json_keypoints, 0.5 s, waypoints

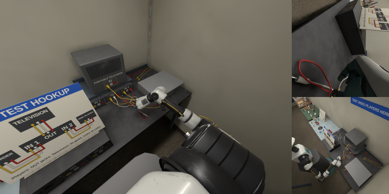R 451 -303 71, 53 -3 -85, 6 100 0, 11, tips 15 29 124, 15 65 125, 7 44 74, -10 40 66, -21 39 59. Base. Head -38 45. Camera 66 -55 668, 53 -43 -73, -62 -79 1
{"arm": {"points": [387.5, -299.4, 172.9, 449.7, -318.5, 70.9, 451.5, -287.9, 70.9], "thumb": [15.1, 28.6, 124.3], "index": [15.0, 65.0, 125.0], "middle": [6.6, 43.6, 73.7], "ring": [-10.0, 40.2, 66.0], "little": [-21.3, 39.5, 59.3]}, "base": [0.0, 0.0, 0.000], "head": [-0.667, 0.790]}

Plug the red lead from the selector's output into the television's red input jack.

{"arm": {"points": [382.6, -283.3, 150.3, 442.0, -310.1, 48.4, 447.8, -280.1, 48.5], "thumb": [14.9, 29.1, 124.3], "index": [14.5, 64.8, 125.0], "middle": [6.5, 43.8, 73.8], "ring": [-10.0, 40.3, 65.1], "little": [-21.2, 39.5, 59.4]}}
